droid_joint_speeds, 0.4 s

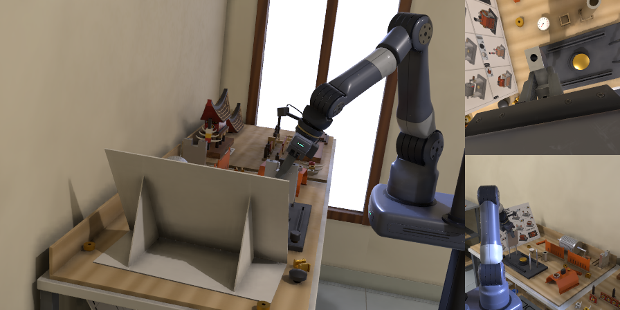R joints -50 30 87 -24 50 63, 437 338 199, 41 0 -91, 0 -100 0, 20. Torso joints 473. Base. Camera 321 1685 634, 18 -94 -28, -97 -21 9

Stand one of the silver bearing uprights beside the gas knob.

[0.01, 0.17, 0.12, -0.12, -0.27, 0.16, 0.91, 0.000, 0.000, 0.000, 0.000]
